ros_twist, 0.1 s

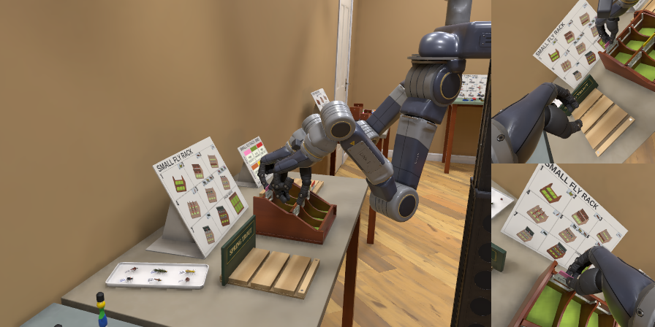R 527 136 156, 13 3 -99, 99 2 13, 0, tips 16 40 124, 23 52 125, 6 53 125, -11 43 56, -22 42 51. L 376 394 219, 0 0 -100, -97 24 0, 24, tips 15 -27 124, 23 -66 126, 7 -66 125, -10 -40 66, -22 -39 59. Base. Camera 112 1344 576, 37 -89 -26, -93 -38 0

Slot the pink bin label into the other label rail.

right_twist: {linear: {x: 0.000, y: 0.003, z: -0.032}, angular: {x: 0.00, y: 0.00, z: 0.00}}
right_gripper: {position: 0.000}
right_thumb: {thumb_x: -0.014, thumb_y: -0.006, thumb_z: 0.000}
right_index: {index_x: 0.000, index_y: 0.000, index_z: 0.000}
right_middle: {middle_x: -0.005, middle_y: 0.003, middle_z: 0.010}
right_ring: {ring_x: 0.000, ring_y: 0.000, ring_z: 0.000}
right_little: {little_x: 0.000, little_y: 0.000, little_z: 0.000}
left_twist: {linear: {x: 0.000, y: 0.000, z: 0.000}, angular: {x: 0.00, y: 0.00, z: 0.00}}
left_gripper: {position: 0.024}
left_thumb: {thumb_x: 0.000, thumb_y: 0.000, thumb_z: 0.000}
left_index: {index_x: 0.000, index_y: 0.000, index_z: 0.000}
left_middle: {middle_x: 0.000, middle_y: 0.000, middle_z: 0.000}
left_ring: {ring_x: 0.000, ring_y: 0.000, ring_z: 0.000}
left_little: {little_x: 0.000, little_y: 0.000, little_z: 0.000}
cmd_vel: {linear: {x: 0.000, y: 0.000}, angular: {z: 0.00}}
